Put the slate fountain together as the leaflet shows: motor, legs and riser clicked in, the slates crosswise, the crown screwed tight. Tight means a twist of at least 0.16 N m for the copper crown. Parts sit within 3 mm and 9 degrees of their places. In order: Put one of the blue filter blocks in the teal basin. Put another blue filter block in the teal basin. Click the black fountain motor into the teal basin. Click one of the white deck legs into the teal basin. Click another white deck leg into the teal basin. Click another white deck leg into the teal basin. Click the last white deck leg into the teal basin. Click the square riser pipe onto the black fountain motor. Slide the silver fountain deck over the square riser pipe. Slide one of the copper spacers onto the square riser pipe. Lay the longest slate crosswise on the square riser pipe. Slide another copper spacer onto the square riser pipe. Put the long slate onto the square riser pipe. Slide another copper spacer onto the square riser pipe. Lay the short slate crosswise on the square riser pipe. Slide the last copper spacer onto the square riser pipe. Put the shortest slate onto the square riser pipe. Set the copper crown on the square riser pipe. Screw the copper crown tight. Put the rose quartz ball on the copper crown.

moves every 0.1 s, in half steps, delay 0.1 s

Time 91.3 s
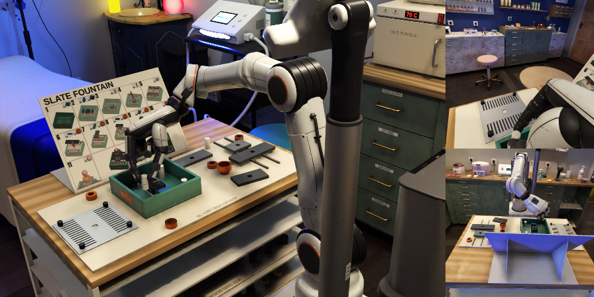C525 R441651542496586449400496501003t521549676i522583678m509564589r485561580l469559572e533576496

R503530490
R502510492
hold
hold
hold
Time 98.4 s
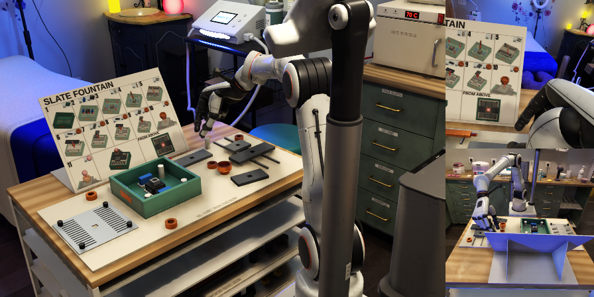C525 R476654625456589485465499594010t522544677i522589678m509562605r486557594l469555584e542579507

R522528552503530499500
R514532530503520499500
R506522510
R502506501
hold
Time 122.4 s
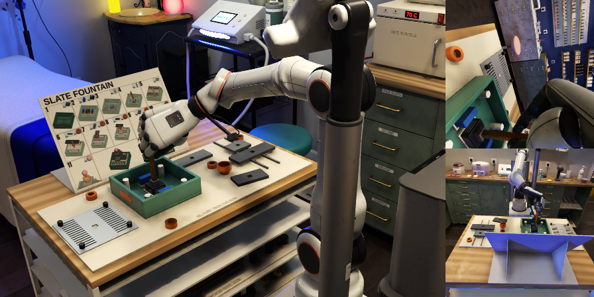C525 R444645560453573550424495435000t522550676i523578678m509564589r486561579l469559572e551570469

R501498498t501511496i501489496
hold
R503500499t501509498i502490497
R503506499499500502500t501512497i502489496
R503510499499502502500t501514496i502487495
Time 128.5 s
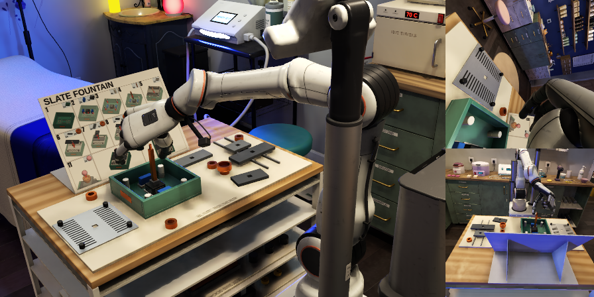C525 R438641549478581555405495470058t521510677i521618678m509562606r486557594l470555584e559571461

R481498472494524499500t500508499i501488483
R481498472493524501500t500510493i502489482
R482500470493524501500t500511485i502490489
R482502470491526500500i501490496
R479504471491528500500t500504490i500494500
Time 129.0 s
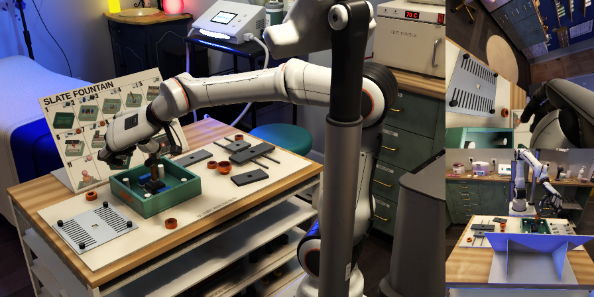C525 R433642541494585552400495497029t522528663i524595656m509562606r486557594l470555584e560571464

R477504470491528500500t502508492i501495500
R478504468490530502500t502511494
R477506470490534502500t502510496
R477506470489534503500t501507499
R477506470489534503500t500496499i500498499
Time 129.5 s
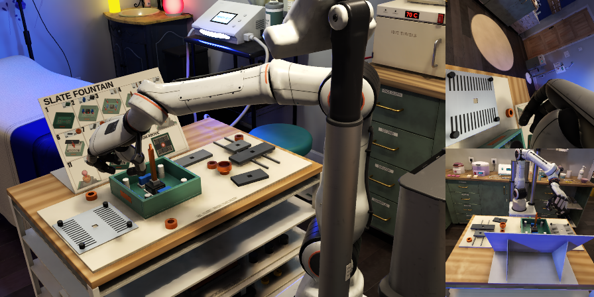C525 R427644533507590544403495525015t524540655i525591657m509562605r486557594l470555584e555571468

R477508470489534503500t500498499i501495498m500500497r500501497l500500498
R478510468491534504500t500502500i499500500m499500500r500501500l500500501
R481510467491534504500t501504500i500499500l500500501
R481512467491534504500t500504500i499503501r500500501
R480514469490534506500t500502500
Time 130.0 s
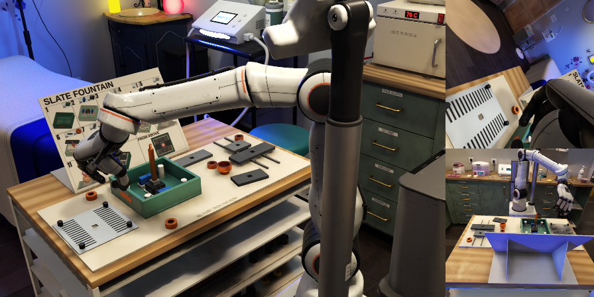C525 R422647523515594531417495556012t524541654i525589656m509561605r486558594l470555585e544571471

R480514469490532506500
R482512470492532507500
R482514470492534507500
R484516471492534507500
R482518470494534508500
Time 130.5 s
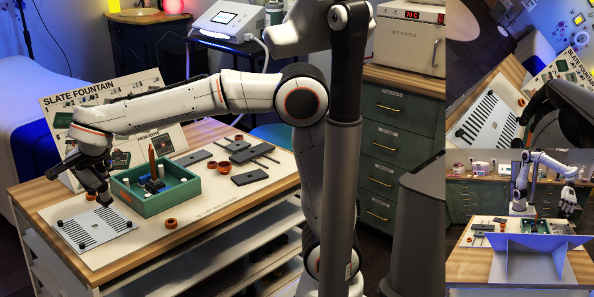C525 R416651514516597517440496580012t524543654i525591656m508561605r486557594l470555585e533572471

R482520470494534508500
R485520472495534509500
R486522470495534509500
R486524470494532511500
R487528473494532511500
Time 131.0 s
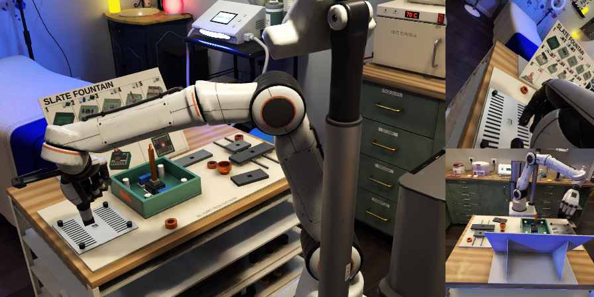C525 R410657505511599507470496595012t524543654i525591656m508561605r486557594l470555585e522575470

R490530477497534510500
R491534479499534511500
R493538483499534511500
R498538490498528508500
R501536498499518506500
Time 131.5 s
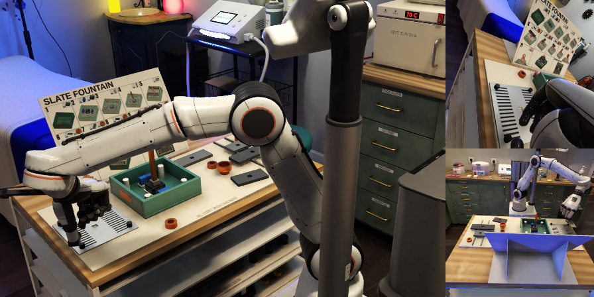C525 R407668499501600503505497600012t524543654i525591656m508561605r486557593l470555585e511580468

R502522501500510504500
R502508501
hold
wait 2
R502510501498500499500
R502520501
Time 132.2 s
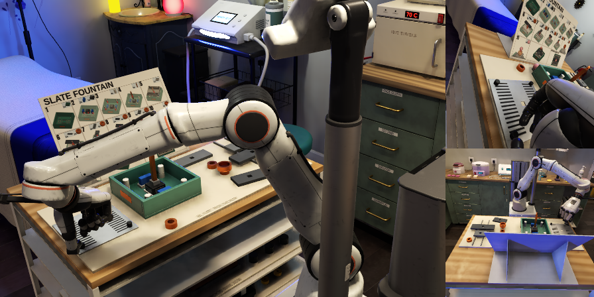C525 R406671499499600503510497599012t524543654i525591656m508561605r486557594l470555585e509581468

R499524502
R499520502
hold
R502502501500500500500
hold
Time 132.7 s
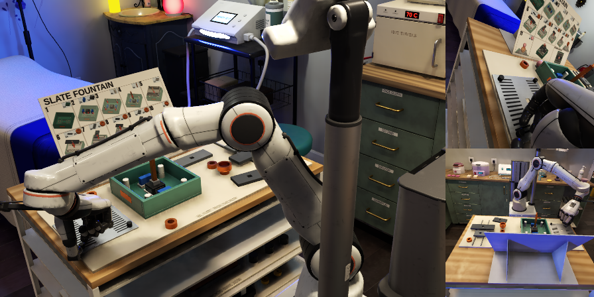C525 R406676500500600502510498600012t524543654i525591656m508561605r486557594l470555585e507582468

Ri500500501
Rt500502501i500498501
Rt500504501i500496501
Rt500504500i500495500
Rt500504500i501495500
Ri501495500
Rt500502500i500495500
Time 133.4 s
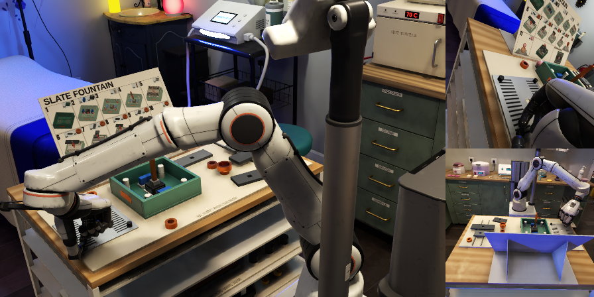C525 R406676500500600502510498599003t524548655i526585656m508561605r486557593l470555585e507582468

R503504499t500502500i500495500
R504504502t500503500i500496500
Rt500499500i500501500
Rt501504498i501496498m500501499r500500498l500500498
Rt501510495i502490495m501500496r500500496l501500496
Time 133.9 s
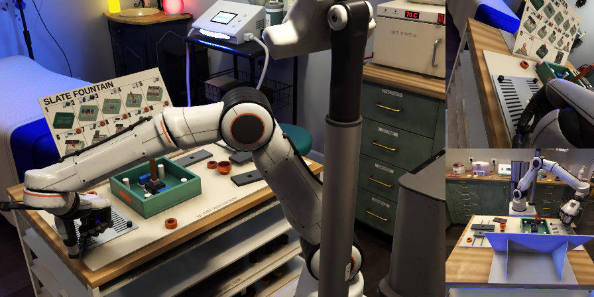C525 R406676500500600502510498600001t524549654i526582656m508561605r486557593l470555585e507582468

Rt502515493i503486493m501500495r500500496l501501496
Ri502487494m500500495r500500496l501501496
Rt502515494i502486494m500500495r499500496l501501496
R504500500t501515494m500500496r499500496
R505498498m500500496r500501496l500501497
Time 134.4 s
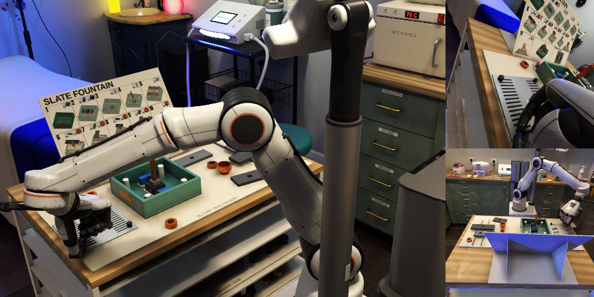C525 R406676500500600502510498600000t525551654i527580656m509562597r486557587l470557578e507582468

R504494500i501487493m500500496r500501496l500501497
R504488500505500498500m500500496r500501496l500501497
R503482499510500498500t501511495i501490495m500501496r500501496l500501497
R500480500512500499500i502489494m500501497r500502497l500501498
R501480503512500499500t502510495i502490494m500502498l500501498
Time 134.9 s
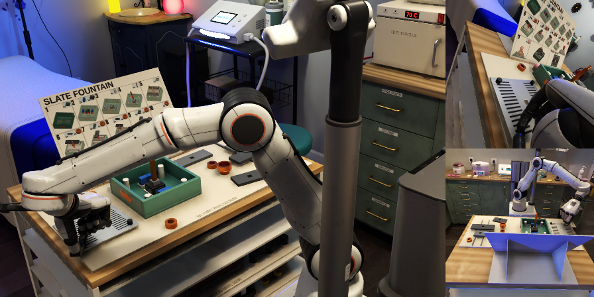C525 R406674500501600507510493599000t524551654i526580657m509562591r486559581l469558573e507582467

R502478501509500500500t502506497i501494496m500502498r499502499l500501499
R503478499507500499500r499502499
R503484499t502508496i502492495
Rt502509496i502491495
Rt502511495i502489494
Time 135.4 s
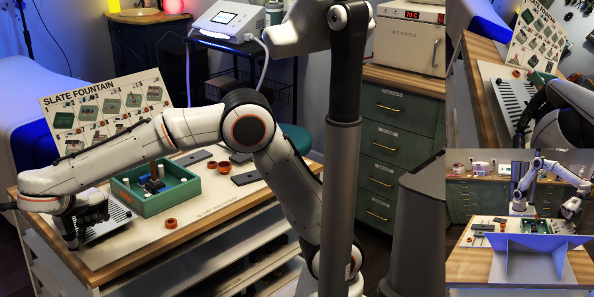C525 R406670500501599513510487599000t524551654i526580657m509565588r486561579l469560572e507582466

Rt502512494i502488493m500500501
R502494501t503515493i503486492
R501476503
R501456503
R503436504502500501500i502486491
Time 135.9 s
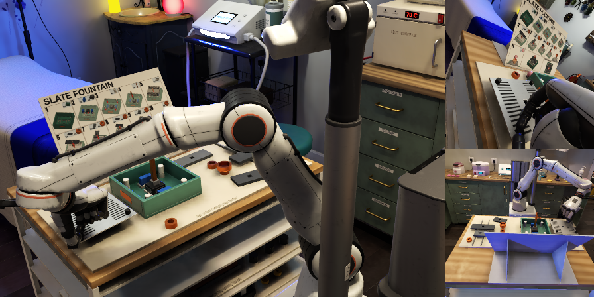C525 R406665501501599513510487599000t525551654i528580657m509565589r486561579l469560572e508581466

R507422508
R517412515
R527410526502500501500
R539416538
R548424550499500502500
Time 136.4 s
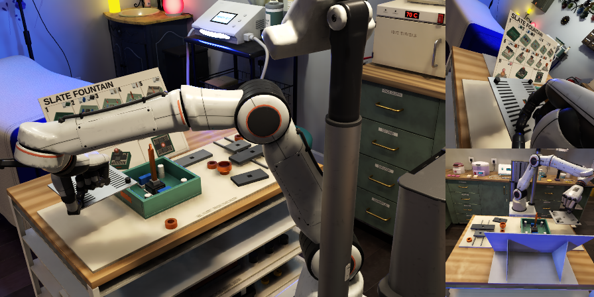C525 R410645505500599513509487599000t525551654i528580656m509565589r486561579l469560572e514578468

R554434557
R556444561
R559458565502502501500
R562472566
R564480572
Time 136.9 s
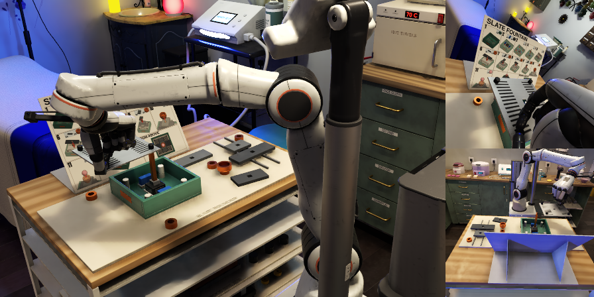C525 R427630524499599511510489599000t525551654i528580657m509565589r486561579l469560572e533572471

R561488573502500501500
R559500565
R552510552
R535520532504502502500
R518526514
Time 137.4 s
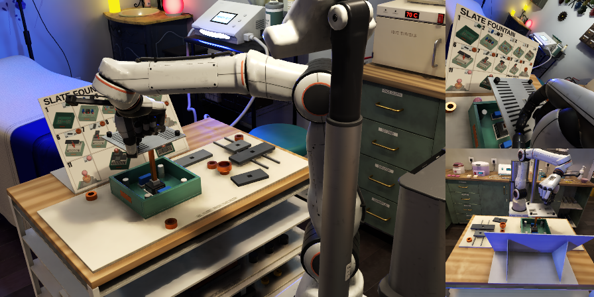C525 R440631539498599510510490599000t525551654i528580656m509565589r486561579l469560572e543571471

R506518501
R503504499503500499500
hold
hold
R502506501501504498500
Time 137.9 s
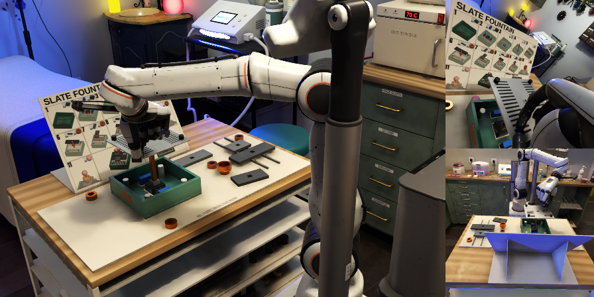C525 R441634539498599511510489599000t525551654i528580657m509565589r486561579l469560572e545571471

R503514499500508496500
R503522499
R504526502
R504518502502502501500
hold
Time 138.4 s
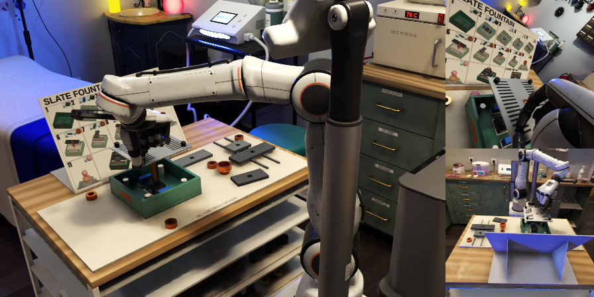C525 R441640539500599511514489598000t525551654i528580657m509565589r486561579l469560572e542571472

R503496499t504514493
hold
hold
hold
R504498502498498499500
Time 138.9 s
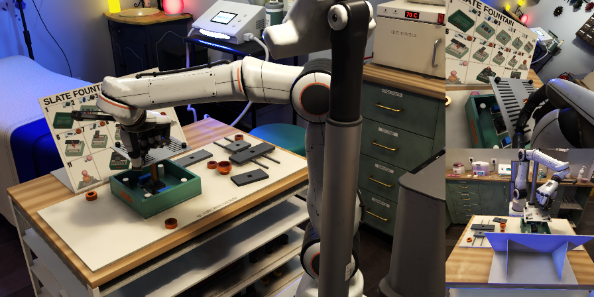C525 R441640539500599511514489598000t526551654i528580656m509565589r486561579l469560572e542571472

R504498502499496497500
R502504501
R501508498
R503506499
hold
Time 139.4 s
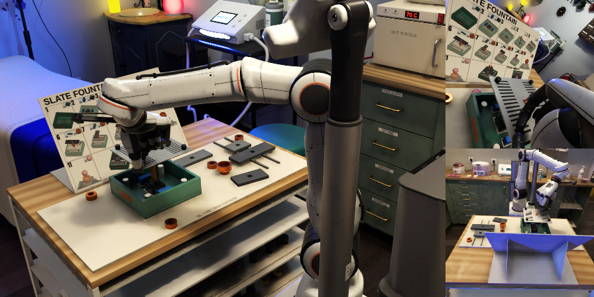C525 R441642539501599510513490599000t526551654i528580656m509565589r486561579l469560572e542571472

hold
R499522502500500500500
R497548501
R497562501
R500560500501500498500
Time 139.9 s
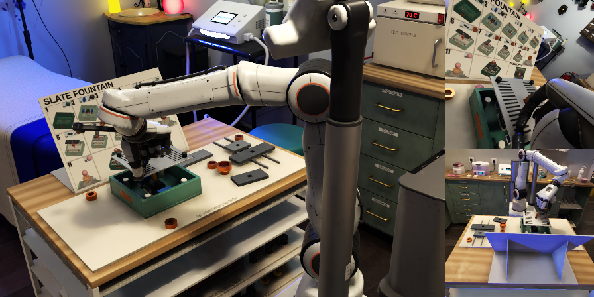C525 R441649540501600509513491599000t526551654i528580656m509565589r486561579l469560572e540571472

R502556501
R504544500
R504522500
R504504500
hold
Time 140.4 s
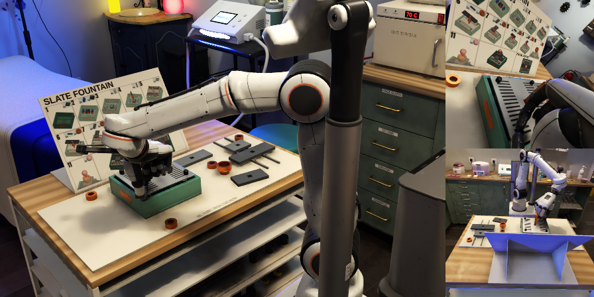C525 R441661540502600509513491599000t526551654i528580656m509565589r486561579l469560572e537572473

hold
R504500500500498500500
R504504500
R504508500501498498500
R504510500
